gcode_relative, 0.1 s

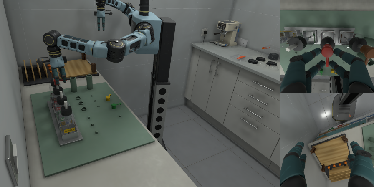R 340 -332 348, 0 0 -100, 0 100 0, 112, tips 19 -66 131, 19 66 131, -19 66 131, -19 -66 131. L 545 398 227, -5 0 -100, 34 -94 -2, 30, tips 19 23 130, 19 -23 130, -19 -13 131, -19 13 131. Base. Camera 299 1469 736, -15 -86 -48, -99 14 6

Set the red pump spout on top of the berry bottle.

T2 G91 G1 X0.0 Y0.0 Z0.0 A0.0 B0.0 C0.0 S41.8
T2 M100 (thumb) 0.0 -1.4 0.1
T2 M100 (index) 0.0 1.6 0.1
